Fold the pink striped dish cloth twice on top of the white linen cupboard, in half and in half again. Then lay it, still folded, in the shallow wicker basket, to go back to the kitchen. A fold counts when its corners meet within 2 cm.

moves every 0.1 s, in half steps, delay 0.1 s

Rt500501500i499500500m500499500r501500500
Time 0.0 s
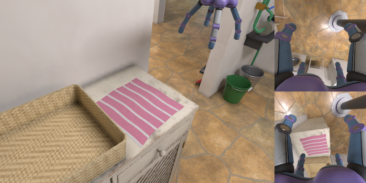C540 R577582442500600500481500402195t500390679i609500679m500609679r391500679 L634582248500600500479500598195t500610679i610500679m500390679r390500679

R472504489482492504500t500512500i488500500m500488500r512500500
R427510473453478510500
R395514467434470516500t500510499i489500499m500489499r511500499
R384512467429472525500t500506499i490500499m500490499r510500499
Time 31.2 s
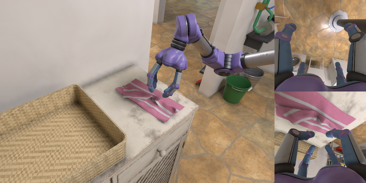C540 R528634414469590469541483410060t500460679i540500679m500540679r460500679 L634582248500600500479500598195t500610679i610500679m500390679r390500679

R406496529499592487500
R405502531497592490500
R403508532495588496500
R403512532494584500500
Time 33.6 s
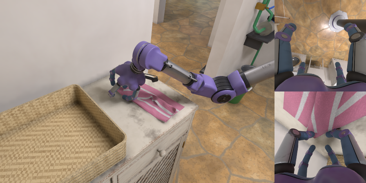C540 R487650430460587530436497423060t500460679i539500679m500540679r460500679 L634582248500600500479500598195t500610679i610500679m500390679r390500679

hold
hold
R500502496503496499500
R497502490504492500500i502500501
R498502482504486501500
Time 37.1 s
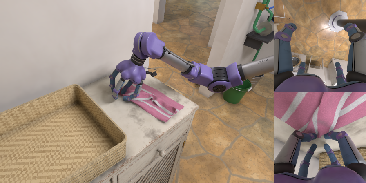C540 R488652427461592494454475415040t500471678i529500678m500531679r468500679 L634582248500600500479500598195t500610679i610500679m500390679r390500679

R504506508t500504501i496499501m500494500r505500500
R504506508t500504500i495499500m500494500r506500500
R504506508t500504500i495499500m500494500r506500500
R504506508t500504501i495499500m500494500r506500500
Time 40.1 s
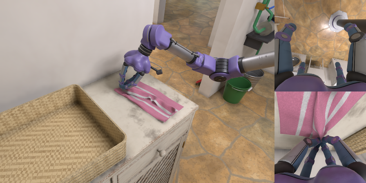C540 R492648439453587484428452450000t500494679i513505678m500508682r490501681 L634582248500600500479500598195t500610679i610500679m500390679r390500679

hold
hold
hold
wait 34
R504500517487518501500
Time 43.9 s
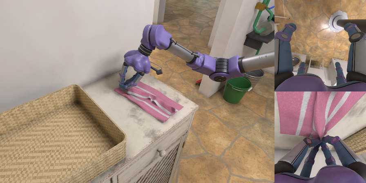C540 R492648439453587484428452450000t500494679i513505678m500508682r490501681 L634582248500600500479500598195t500610679i610500679m500390679r390500679

R509500533475534503500
R512502543471540504500
R510504540469540503500
R510506536471538504500
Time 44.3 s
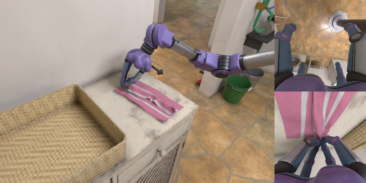C540 R493648444448584482421445472000t500494679i513505678m500508682r490501681 L634582248500600500479500598195t500610679i610500679m500390679r390500679

R513510535473536505500
R512512530474534505500
R512512526477530504500
R507508515486516503500
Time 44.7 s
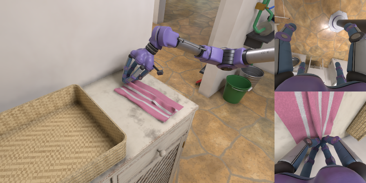C540 R495650450442579481419441502000t500494678i513505678m500508682r490501681 L634582248500600500479500598195t500610679i610500679m500390679r390500679

hold
R500502500498500499500
hold
hold
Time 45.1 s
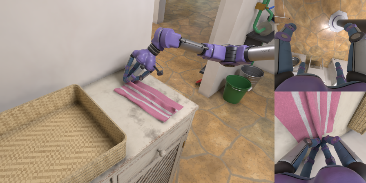C540 R496651453438576480421440515000t500494678i513505678m500508682r490501681 L634582248500600500479500598195t500610679i610500679m500390679r390500679

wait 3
R503500503
R506502507
R506502507
hold
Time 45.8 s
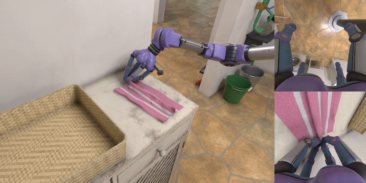C540 R496651454438576480421440515000t500494678i513505678m500508682r490501681 L634582248500600500479500598195t500610679i610500679m500390679r390500679

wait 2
Rt500530477i458496465m500453459r547499459
Rt500517486i471496479m500470477r531499475
Rt500496496i494496494m500496491r504499492
Rt500484502i508496500m500514498r489499498
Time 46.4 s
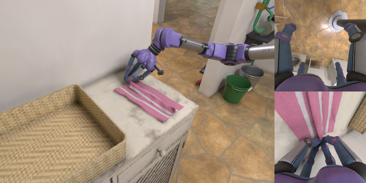C540 R497651454439576480421441515000t500494678i513505678m500508682r489501681 L634582248500600500479500598195t500610679i610500679m500390679r390500679

Rt500484502i510496501m500516499
Rt500485503i509496502
Rt500495500i505499501m500506501
Rt500499500i501500500r498500500
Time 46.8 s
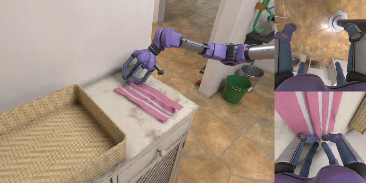C540 R497651454439576480421441515021t500479679i520501678m500519678r481500679 L634582248500600500479500598195t500610679i610500679m500390679r390500679

R500494500504496501500t500491500i508501500m500508500r491500500
R504474501515480501500t500476500i519500500m500520500r479500500
R506456500525462503500t500474499i520500500m500521500r479500500
R504452489528450504500t500487500
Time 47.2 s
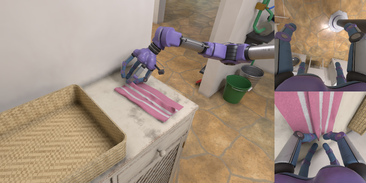C540 R497649454439577480421440508043t500467679i530500679m500530679r471500679 L634582248500600500479500598195t500610679i610500679m500390679r390500679

R504458474530446505500t500499500r493500500
R500468449530442505500t500503501
R499478429530440505500
R494486412529438507500
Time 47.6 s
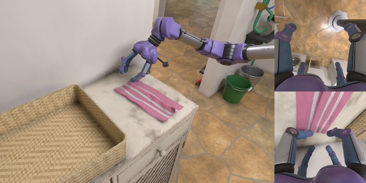C540 R498640448445580474429440464070t500455679i544500679m500545679r456500679 L634582248500600500479500598195t500610679i610500679m500390679r390500679

R494490404529436509500
R495492400527436508500
R495492400526436510500
R495492400524440511500
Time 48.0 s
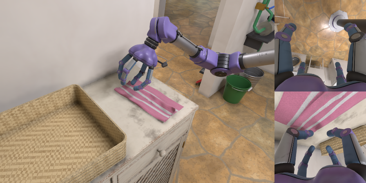C540 R498638429454583468459448425070t500455679i544500679m500545679r456500679 L634582248500600500479500598195t500610679i610500679m500390679r390500679

R495494400519444511500
R497494401517448513500
R497492411513456511500
R498494448509476505500
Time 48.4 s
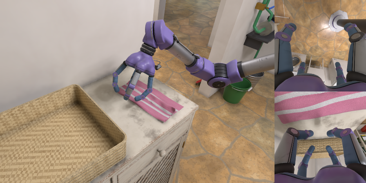C540 R497637410461584463495458409070t500455679i544500679m500545679r456500679 L634582248500600500479501598195t500610679i610500679m500390679r390500679

hold
hold
hold
Rt500498501i502500501m500502501r498500501
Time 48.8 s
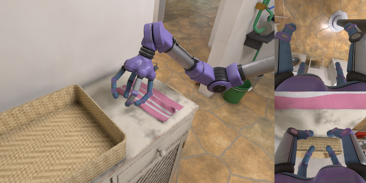C540 R497636400464585462511463408070t500455679i544500679m500545679r456500679 L634582248500600500479500598195t500610679i610500679m500390679r390500679

Rt500481504i520500504m500519504r480500504
Rt500449501i553500501m500552501r448500501
Rt500429489i577500488m500577488r423500488
Rt500435480i573500479m500572479r427500479
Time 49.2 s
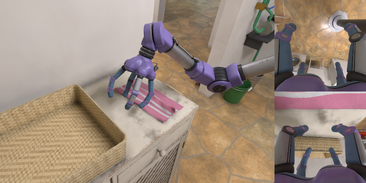C540 R497636400464585462510463408139t500419683i578500683m500578683r422500683 L634582248500600500479500598195t500610679i610500679m500390679r390500679

Rt500458479m500546480r454500480
hold
hold
Rt500492493
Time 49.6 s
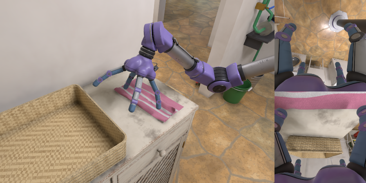C540 R497636401464585462510463408195t500366663i637500663m500637662r363500662 L634582248500600500479500598195t500610679i610500679m500390679r390500679

Rt500499497
R501506498t500500499
R503522499
R503536499
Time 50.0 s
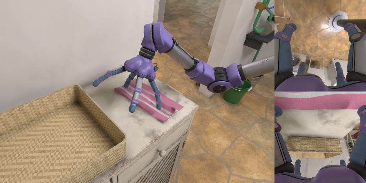C540 R497637400464585462510463408195t500363658i638500662m500638662r363500662 L634582248500600500479500598195t500610679i610500679m500390679r390500679

R502538501
R500534500
R500524500
R500518500
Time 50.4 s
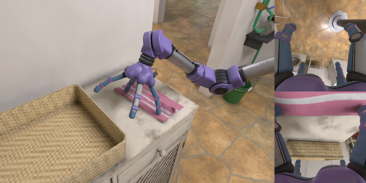C540 R497644400464585462510463408195t500363658i638500662m500638662r363500662 L634582248500600500479500598195t500610679i610500679m500390679r390500679

hold
hold
R500502500499500502500
Ri500499499
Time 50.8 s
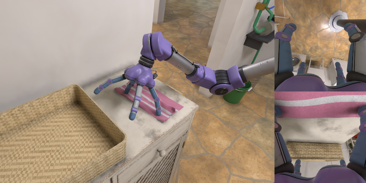C540 R497646400464585462510463408195t500363658i638500662m500638662r363500662 L634582248500600500479500598195t500610679i610500679m500390679r390500679

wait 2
Ri501499499
R501504503
R508504512502502501500
R519506524502504501500
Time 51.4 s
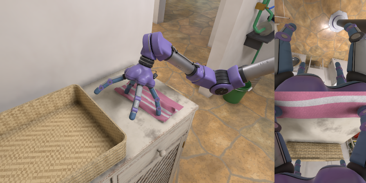C540 R497646401465585461510462408195t500363658i637501662m500638662r363500662 L634582248500600500479500598195t500610679i610500679m500390679r390500679

R529506537503504499500i503498498
R534506545505506498500
R537506548505506498500
R542508552503506497500
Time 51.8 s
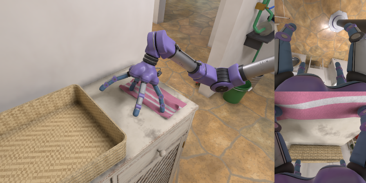C540 R502647407465587465506464407195t500363659i638501662m500638662r363500662 L634582248500600500479500598195t500610679i610500679m500390679r390500679

R545508557503506497500
R545506557505506498500
R544508553506502496500i502498498
R545508551504500495500i502497498
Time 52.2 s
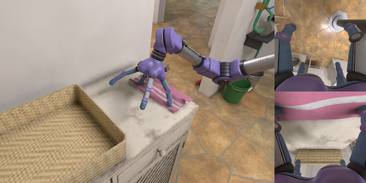C540 R512648419465589469499467406195t500363659i638501662m500638662r363500662 L634582248500600500479500598195t500610679i610500679m500390679r390500679

R541508550503500497500
R539506545504500500500
R533506536503498499500i504498498
R527506530503498499500
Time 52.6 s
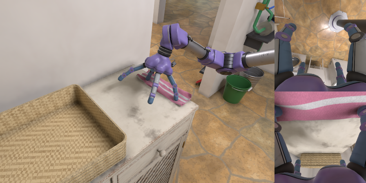C540 R521649429468591473497470405195t500363659i637500662m500638662r363500662 L634582248500600500479500598195t500610679i610500679m500390679r390500679

R516504519i503498498
hold
Ri499498500
Ri499498500
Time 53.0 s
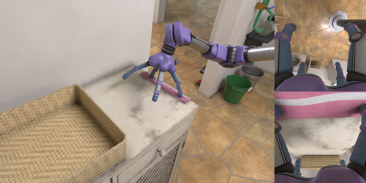C540 R525649433470592473497471404195t500363659i641499660m500638662r363500662 L634582248500600500479500598195t500610679i610500679m500390679r390500679

Ri499499501
Ri499499500
hold
R492502493
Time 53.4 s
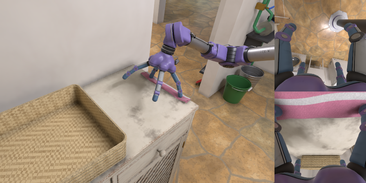C540 R525649433470592473497471404195t500363659i640499661m500638662r363500662 L634582248500600500479500598195t500610679i610500679m500390679r390500679

R481500482i499500500
R469500469499500504500
R460500459498500506500
R455498455i501501499
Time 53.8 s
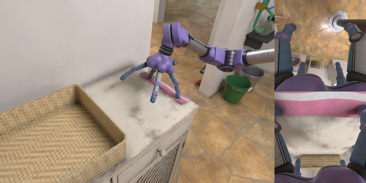C540 R521649430470591472498470404195t500363658i637499662m500638662r363500662 L634582248500600500479500598195t500610679i610500679m500390679r390500679

R452500452498500506500i502501499
R451498449497500507500
R451498448i502500499
R451498448498502506500
